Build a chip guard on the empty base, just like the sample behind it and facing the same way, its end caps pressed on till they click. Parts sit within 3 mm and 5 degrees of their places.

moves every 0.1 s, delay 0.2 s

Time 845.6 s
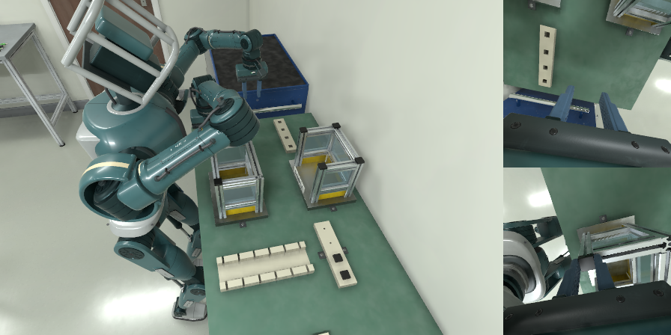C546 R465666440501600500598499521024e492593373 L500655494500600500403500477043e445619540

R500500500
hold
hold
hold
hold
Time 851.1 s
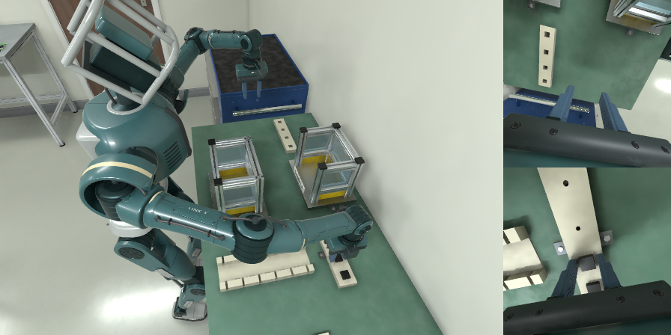C546 R570710355500600501598500520030e501636329 L500655494500600500403500477043e445619540

hold
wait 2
R498487501
R495474504
R483469512
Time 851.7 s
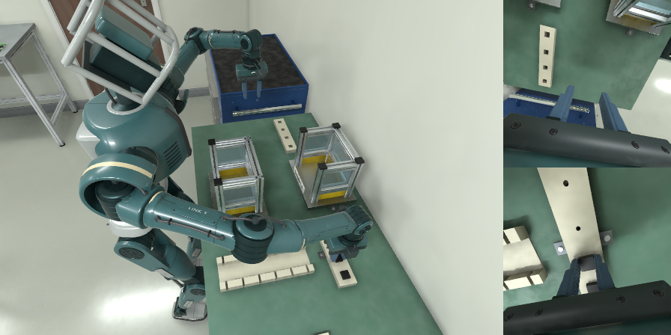C546 R570710355500600501598500520024e501636329 L500655494500600500403500477043e445619540

R471470520
R465471523
R464471525e492475486
R464472525e493477490
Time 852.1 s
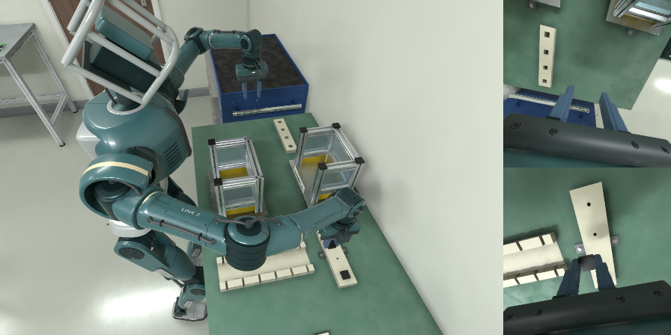C546 R561696361501600500598499521024e499628322 L500655494500600500403500477043e445619540

R463472525
R463471525
R464471525
R464471525
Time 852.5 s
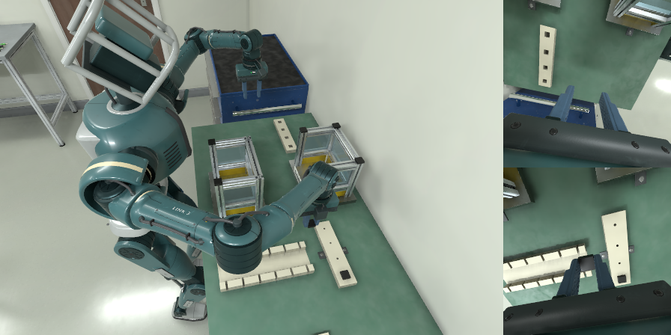C546 R544684372501600500598499521024e496618316 L500655494500600500403500477043e445619540

R464471525
R463471525
R463472526
R463476526e499481511
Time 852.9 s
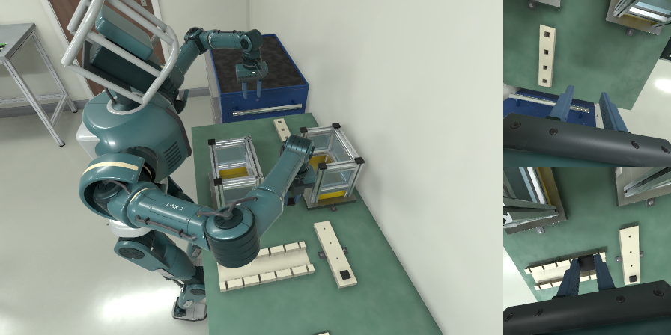C546 R528671383501600500598499520024e494610316 L500655494500600500403500477043e445619540

R464480526e499481513
R470488521
R478496515
R488500508
